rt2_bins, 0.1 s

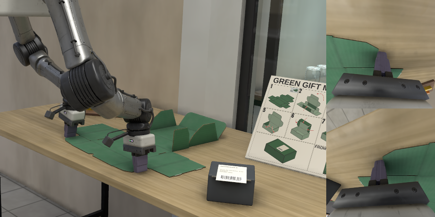R 284 -315 13, 2 -15 -99, -13 98 -15, 0. L 229 96 13, -2 15 -99, -13 98 15, 0. Base. Camera -423 -1490 532, 54 81 -24, 84 -54 4

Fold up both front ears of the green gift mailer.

0 128 128 130 128 128 128 254 128 128 130 128 128 128 252 128 128 128
